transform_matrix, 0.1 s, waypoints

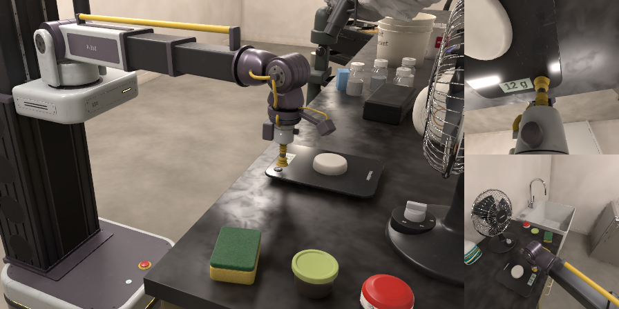R 801 -220 30, 0 0 -100, 0 -100 0, 40. Camera 1052 -1007 446, -38 82 -43, 91 42 1
matrix: 1.000 0.000 0.000 0.801 0.000 -1.000 0.000 -0.220 0.000 0.000 -1.000 0.030; gripper: 0.040

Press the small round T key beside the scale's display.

matrix: 1.000 0.000 0.000 0.799 0.000 -1.000 0.000 -0.220 0.000 0.000 -1.000 0.008
